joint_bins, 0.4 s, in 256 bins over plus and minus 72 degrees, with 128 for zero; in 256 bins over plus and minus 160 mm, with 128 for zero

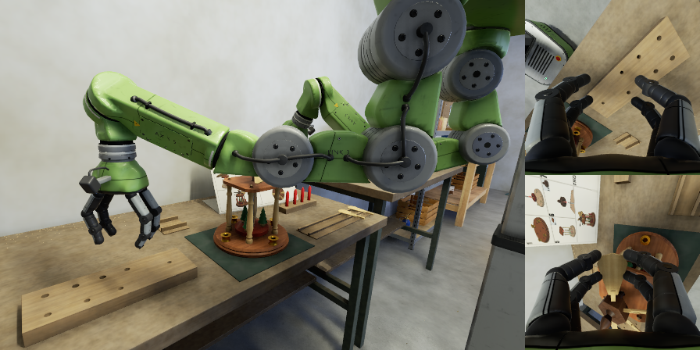R joints -34 -19 75 76 115 132 -25, 504 8 1013, 52 2 -86, -85 -5 -52, 30, tips 19 -23 146, 18 23 146, -18 24 146, -18 -24 146. L joints 41 -1 77 36 123 145 -56, 431 505 920, 0 -1 -100, 74 67 -1, 63, tips 19 39 146, 18 -39 147, -18 -39 147, -18 38 146. Torso joints 688. Base. Camera -91 635 1160, 71 -67 -22, -68 -74 5

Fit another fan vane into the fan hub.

126 128 128 127 125 129 130 31 128 128 128 128 128 128 128 128 128 128 128 128 128 128 128 128 128 128 128 126 128 128 128 128 128 128 128 128 128 128 128 128 128 128 128 128
